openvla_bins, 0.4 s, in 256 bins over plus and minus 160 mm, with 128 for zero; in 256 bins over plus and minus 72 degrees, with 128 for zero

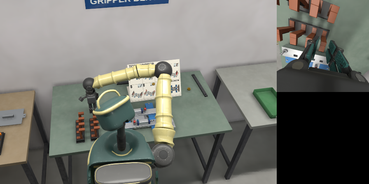R -319 117 1953, -1 73 69, -18 -68 71, 32. Base. Camera 1568, 2 -73 -68

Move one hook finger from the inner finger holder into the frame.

128 146 146 128 129 129 73 128 128 128
